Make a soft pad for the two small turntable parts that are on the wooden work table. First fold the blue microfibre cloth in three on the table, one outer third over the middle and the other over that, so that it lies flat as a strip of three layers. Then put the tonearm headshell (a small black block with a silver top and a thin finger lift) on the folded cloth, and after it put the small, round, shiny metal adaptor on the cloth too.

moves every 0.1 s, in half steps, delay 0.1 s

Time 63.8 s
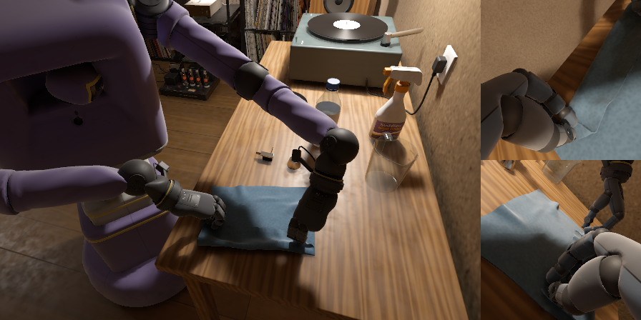C543 R480636344518598498598482490000t517537604i526548606m507548606e378581329 L528635334500600500551500586000t517467607i526457607m507457607e505586415

Lt500493498i500504498m500503499
Lt501482493i500512493m500508496
L498498504t503473486i500518488m500511493
L504500512t504469483i500521486m500513493
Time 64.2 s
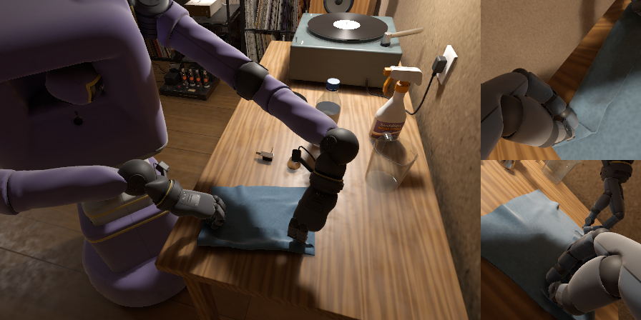C543 R480636344518598498598482490000t517537604i526548606m507548606e378581329 L528636335500600500551500586000t517463606i526459607m507459607e505586415

L510500520t504471484
L516498524
L518498526t504473485i500519487
L518500528
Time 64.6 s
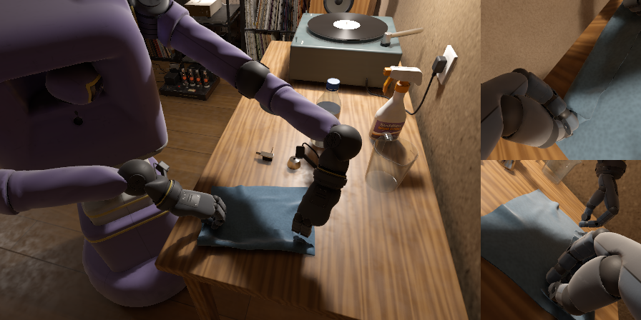C543 R480636344518598498598482490000t517537604i526548606m507548606e378581329 L532636339500600500551500586000t517462605i526460607m507460607e506586418

L518500528
L516498528t500502500i500496500m500496500
L514494528
L512486528t500501500
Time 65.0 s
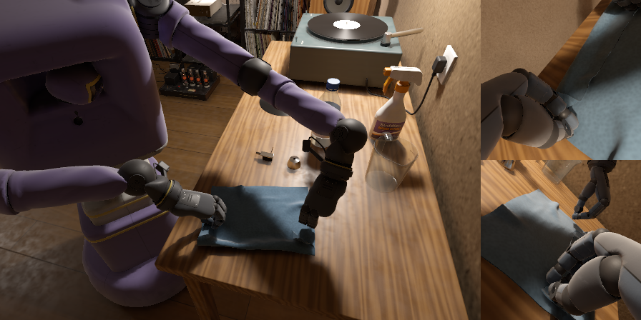C543 R480636344518598498598482490000t517537604i526548606m507548606e378581329 L536636345500600500551500586000t517464606i526457607m507457607e507586421

L510482524t501488496i500507496m500503498
L506482520t503478490i500514492m500508496
L504486514i500514492
L500490508t502485493i500511494m500506497
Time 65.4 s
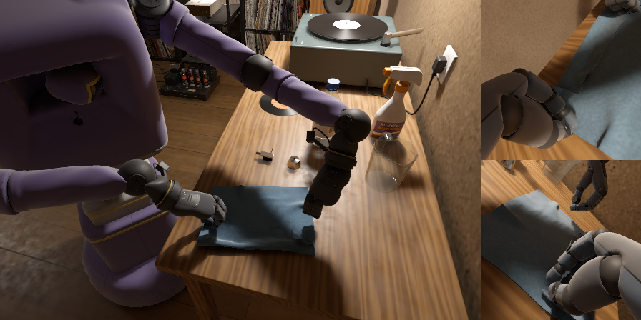C543 R480636344518598498598482490000t517537604i526548606m507548606e378581329 L538633349500600500551500586000t517461605i526457606m507457606e509585425

Lt502486494i500510494m500505497
hold
hold
Lt502485493
Lt502484493i500511494
Lm500506497
hold
Lm500505497
Lt502485493i500510494
hold
hold
Lt502483492i500512493m500506497
hold
Lt502483492
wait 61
L496496498
L488488488500498498500t502487494i500509495m500504498
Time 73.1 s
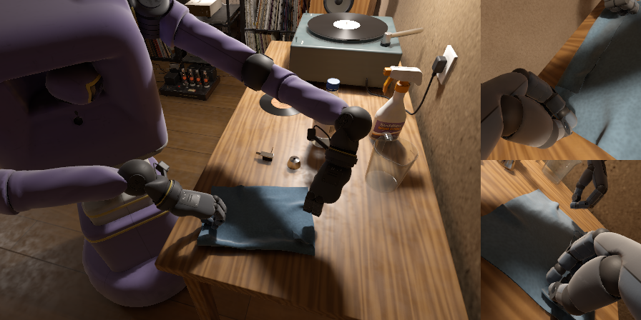C543 R480636344518598498598482490000t517537604i526548606m507548606e378581329 L538633349500600500551500586000t517460605i526457606m507457606e509585425

L478480474500494498500t501500498i500499498m500496499
L467480463500490500500t500514501i500488500m500490500e498494484
L461484453500488500500t500517501i500486500m500485501
L461488449500488500500i500488501m500489501
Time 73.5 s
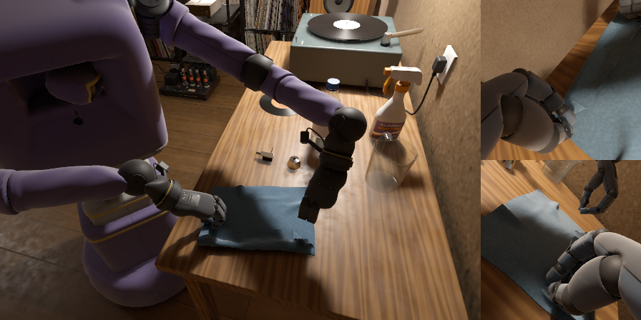C543 R480636344518598498598482490000t517537604i526548606m507548606e378581329 L533630341500600500545500589006t517469605i526448606m507448606e509585423

L461496451500490500500m500493501
L471518462500492500500
L482538478500494500500m500499500
L492536492
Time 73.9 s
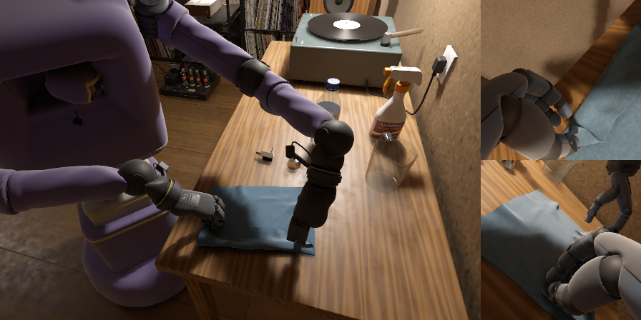C543 R480636344518598498598482490000t517537604i526548606m507548606e378581329 L527634333500600500539500592020t517478605i526442607m507442607e505587417

L496520498
L498506500
hold
hold
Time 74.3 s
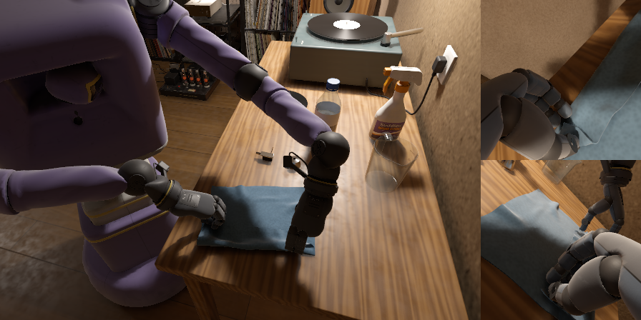C543 R480636344518598498598482490000t517537604i526548606m507548606e378581329 L527637332500600500539500592021t517478605i526442607m507442607e504588417

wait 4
L496498502t500495500i500505500m500505500
L496500502
L498500502t500495500i500505500m500505500
L498498504t500496500i500505500m500505500
L498496504t500496500i500505500m500505500
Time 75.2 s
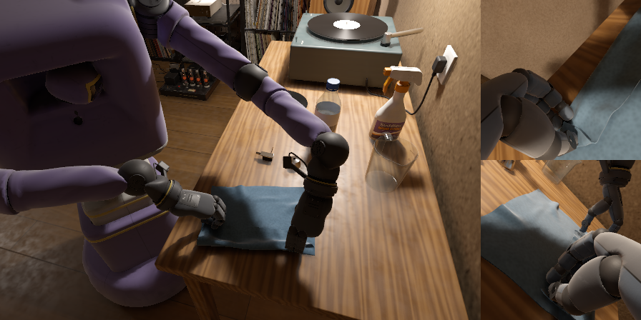C543 R480636344518598498598482490000t517537604i526548606m507548606e378581329 L527638332500600500539500592011t517473606i526447607m507447607e504588417

L500496504t500496500i500505500m500505500
L498498504t500496500i500505500m500505500
Lt500496500i500505500m500505500
Lt500496500i500505500m500505500
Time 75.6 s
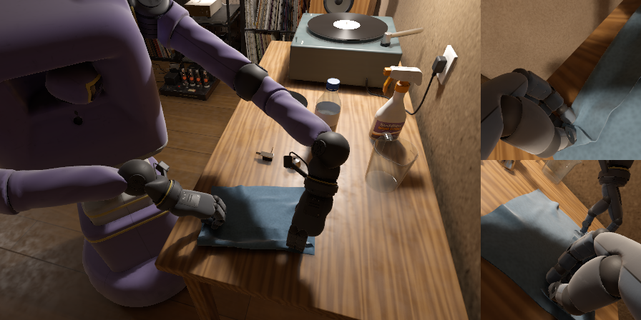C543 R480636344518598498598482490000t517537604i526548606m507548606e378581329 L527638333500600500539500592000t517469606i526453607m507453607e505588417

Lt500495500i500505500m500505500
Lt500494500i500506500m500506500
Lt500493499
Lt500490497i500506497m500504498
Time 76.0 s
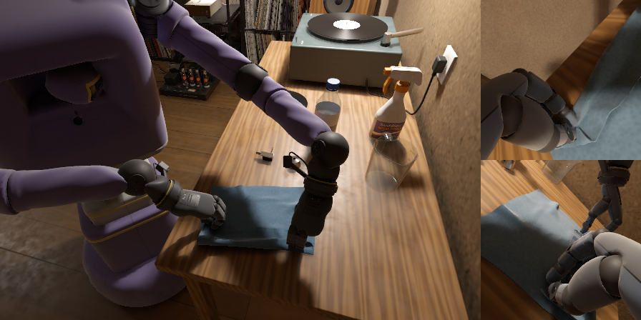C543 R480636344518598498598482490000t517537604i526548606m507548606e378581329 L527638333500600500539500592000t517468607i526456608m507456608e505588417

Lt502478492i500514492m500509495
Lt503468485i500521487m500513493
Lt504467483i500522485m500514492
Li500521486
hold
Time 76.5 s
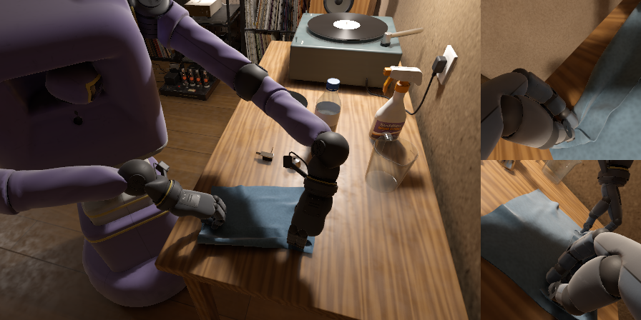C543 R480636344518598498598482490000t517537604i526548606m507548606e378581329 L527638333500600500539500592000t516466606i526458607m507458607e505588417

Lm500512493
L498496502
L500490504498500500500
L502482508496500500500
L506478516492498502500
L508476522486498504500
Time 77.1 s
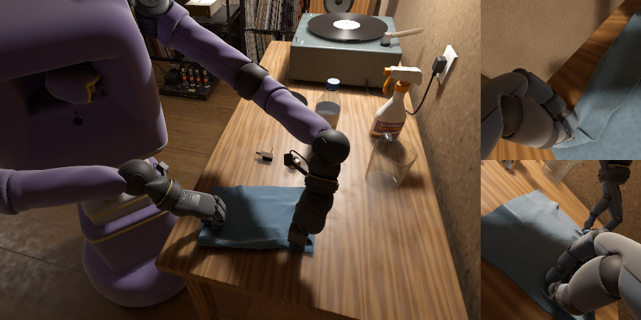C543 R480636344518598498598482490000t517537604i526548606m507548606e378581329 L528636334500600498539502592000t516466606i526458607m507458607e506588420

L512478524484500504500
L510484522486500504500
L506488514490500504500
hold
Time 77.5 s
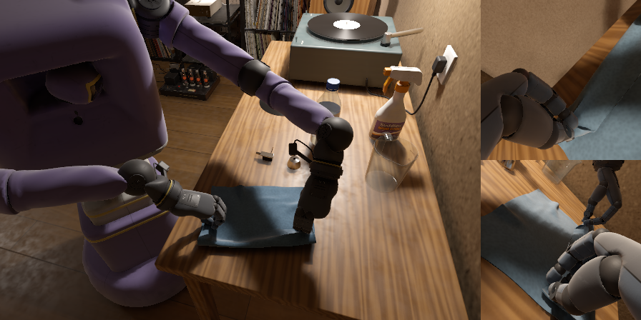C543 R480636344518598498598482490000t517537604i526548606m507548606e378581329 L530633338497599488538512592000t516466606i526459607m507458607e507590427

hold
L498498502
hold
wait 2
L500496506492500502500
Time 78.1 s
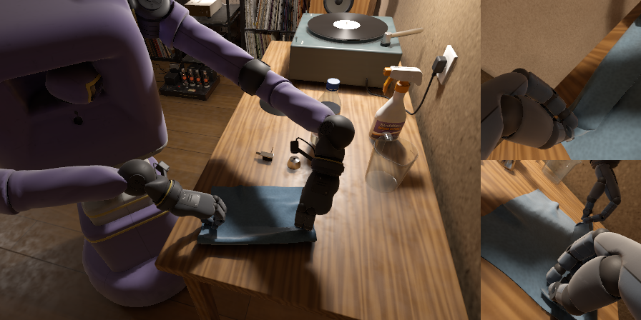C543 R480636344518598498598482490000t517537604i526548606m507548606e378581329 L531632339496599487538514591000t516466606i526459607m507458607e507590427

L504496512484502504500
L506496514482502504500
L506498512484500504500
L504496508490500502500
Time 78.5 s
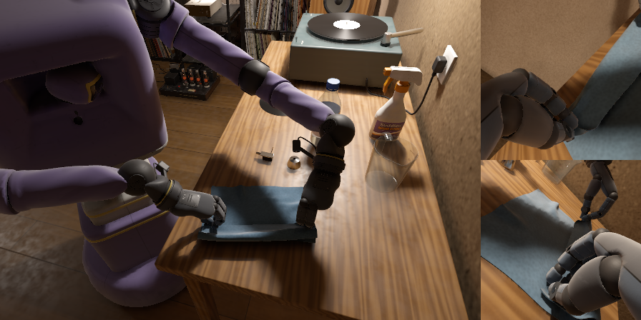C543 R480636344518598498598482490000t517537604i526548606m507548606e378581329 L532632340493597477538524589000t516466606i526459607m507459607e507592431

hold
L498496502498500500500
hold
hold
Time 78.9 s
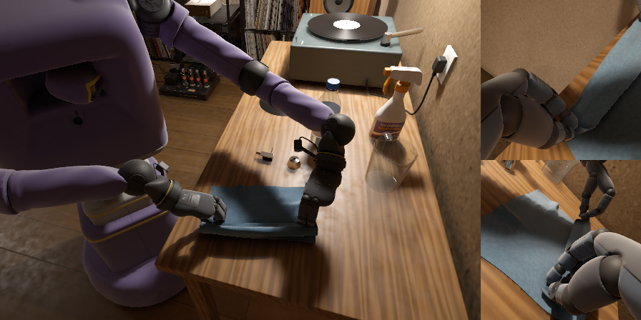C543 R480636344518598498598482490000t517537604i526548606m507548606e378581329 L532632341492596474538528588000t516466606i526459607m507459607e506593432

hold
L498496502t504469484i500519487
L500494504t503480491i500509493m500502497
L502492506t501502498i500491499m500489500
L502492506t501513499i500485500m500482500
Lt501517500i500481500
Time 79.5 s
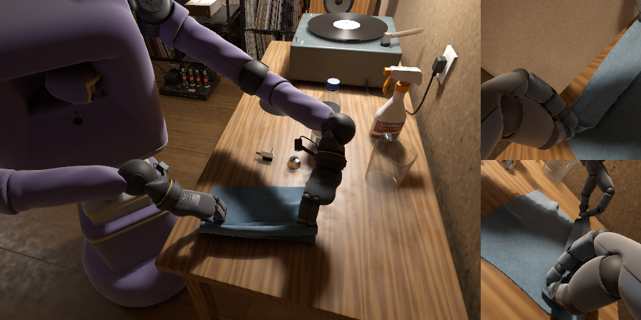C543 R480636344518598498598482490000t517537604i526548606m507548606e378581329 L533632342492596474538527588000t517465605i526454606m507454606e507592432

L498496502t500516500i500486500m500486500
Lt500508500i500494500m500494500
Lt500502500
L496496500502498500500
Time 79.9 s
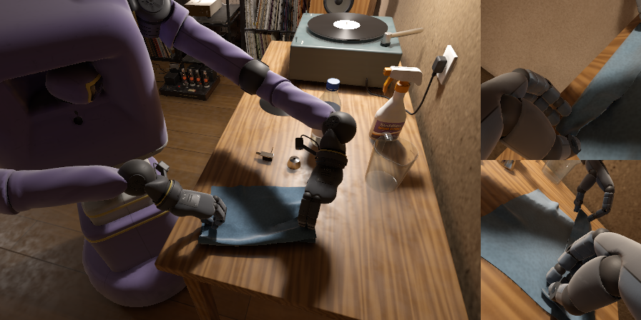C543 R480636344518598498598482490000t517537604i526548606m507548606e378581329 L533632342492596474538528588027t517481605i526438607m507438607e507592432

hold
L498496502500500500500
L498498502
L500504506504500498500
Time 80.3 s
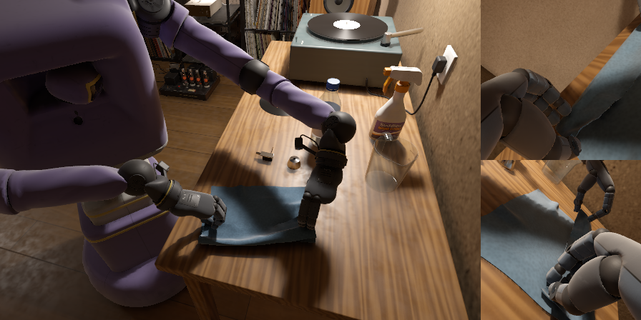C543 R480636344518598498598482490000t517537604i526548606m507548606e378581329 L533632342492596474537527589027t517481606i526438607m507438607e507592432

L502514510512500498500
L504518512514500496500
L502514510512500496500
L502506508508498498500
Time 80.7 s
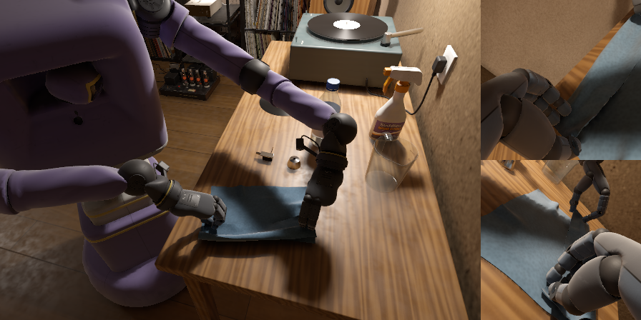C543 R480636344518598498598482490000t517537604i526548606m507548606e378581329 L534635344494598481538519590027t517481606i526438607m507438607e507591431

L500500504
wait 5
L496496500
hold
hold
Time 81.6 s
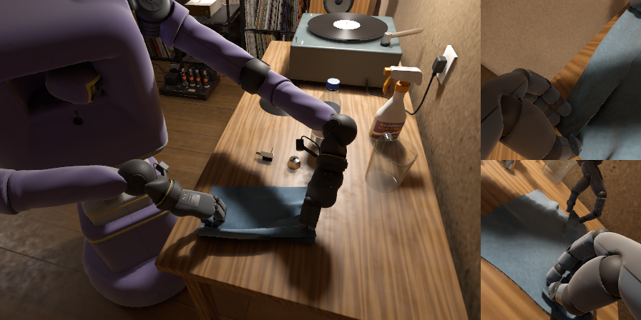C543 R480636344518598498598482490000t517537604i526548606m507548606e378581329 L535636345494599484537517591027t517481606i526438607m507438607e507591431

hold
Lt500502500i500498500m500498500
Lt500511500i500489500m500489500
hold
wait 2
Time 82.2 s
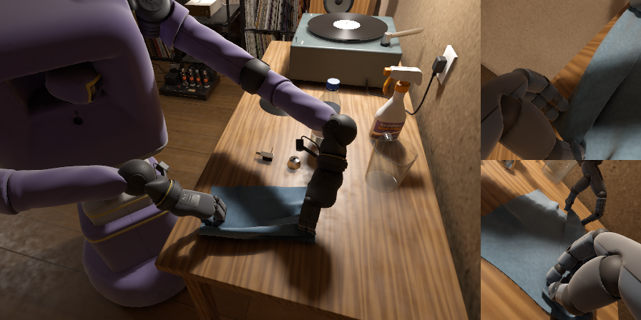C543 R480636344518598498598482490000t517537604i526548606m507548606e378581329 L535636345494599484537517591046t517490606i526429607m507429607e507591431

hold
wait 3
L498488504502502498500
L500478508
L500466510504502496500
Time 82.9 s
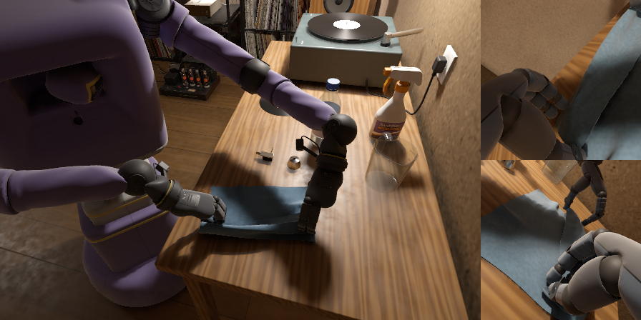C543 R480636344518598498598482490000t517537604i526548606m507548606e378581329 L535635345495599485538516591048t517491606i526428607m507428607e508591432

L498460510508502496500
L498460510508500498500t499500500
L496468508506500498500
L498480506504500498500t498501500
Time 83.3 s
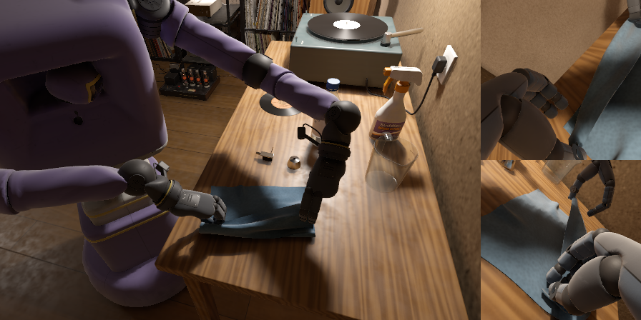C543 R480636344518598498598482490000t517537604i526548606m507548606e378581329 L535628347496599489539511592048t518491606i526428607m507428607e510587433

hold
L498496500
hold
Lt497502500
hold
